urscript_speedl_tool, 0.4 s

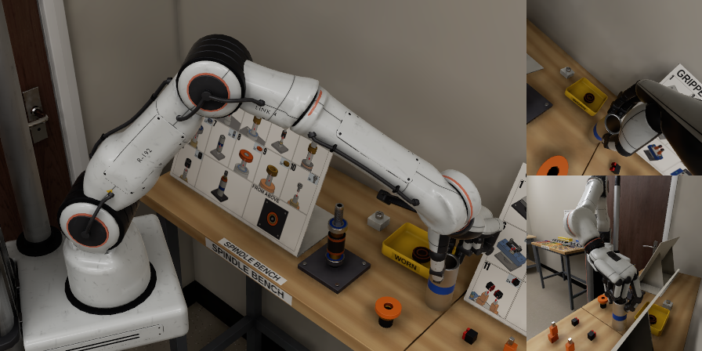R 358 972 1035, 2 100 3, 58 -4 81, 43, tips 21 31 177, 34 96 178, 9 95 178, -14 58 81, -31 59 74. Base. Camera 1078, 0 60 80, 100 -1 0

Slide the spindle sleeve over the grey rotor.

speedl(in_tool([0.001, 0.000, -0.019, 0.00, 0.00, 0.00]), a=5)
rq_move(202)
set_thumb([0.000, 0.000, 0.000])
set_index([0.000, 0.000, 0.000])
set_middle([0.000, 0.000, 0.000])
set_ring([-0.001, 0.008, -0.003])
set_little([-0.001, 0.002, -0.002])
set_base([0.000, 0.000, 0.000])
